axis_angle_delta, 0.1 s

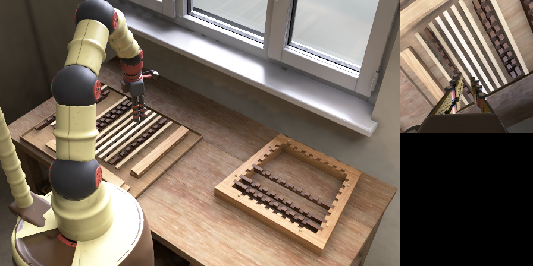R 574 295 110, 0 -1 -100, 52 86 -1, 20. Base. Camera -485 -761 1388, 59 43 -68, 58 -81 0

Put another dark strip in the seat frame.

position: -1.0 5.0 0.1; rotation: 0.11 0.06 0.99 5.5
base: 0.0 0.0 0.0
